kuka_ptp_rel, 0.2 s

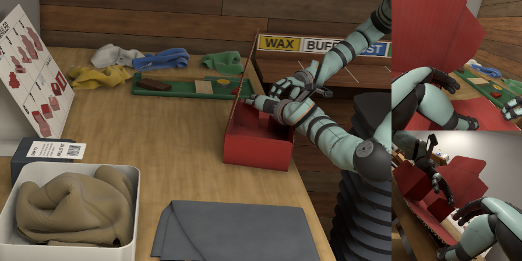R joints -13 66 -28 112 10 30 17, 343 -257 32, 52 50 -69, 49 48 72, 52, tips 13 7 105, 18 71 105, 3 71 105. L joints 38 23 -65 99 -5 -23 124, 399 -142 71, -10 -91 -40, -98 17 -15, 55, tips 14 -6 105, 18 -73 105, 5 -74 105. Torso joints 260. Base. Camera 615 1386 645, -2 -92 -40, -100 -1 7

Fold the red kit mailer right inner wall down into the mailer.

R: PTP_REL {A1 0.75, A2 3.36, A3 0.08, A4 2.98, A5 1.08, A6 -2.50, A7 2.23}
R: GRIP(51.3)
L: PTP_REL {A1 -0.01, A2 0.04, A3 0.01, A4 0.05, A5 0.01, A6 -0.01, A7 0.01}
L: GRIP(56.0)
